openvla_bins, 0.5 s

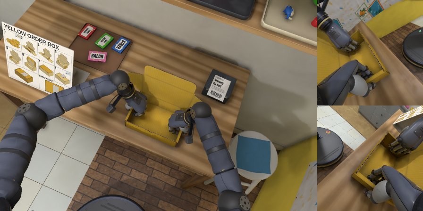R 94 112 1037, 24 49 84, -91 -18 36, 13, tips 18 33 123, 25 61 124, 4 61 122, -12 61 120, -27 62 108. L -113 27 1041, -31 29 90, -88 -45 -16, 4, tips 17 -37 123, 22 -55 123, 5 -57 122, -12 -59 120, -27 -60 108. Base. Camera 1812, 8 -40 -91

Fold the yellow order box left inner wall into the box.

128 128 128 128 128 128 88 126 121 129 126 135 129 128 134 130 128 134 129 127 135 129 128 128 128 128 128 128 0 128 128 128 128 128 128 128 128 128 128 128 128 128 128 128 128 128 128
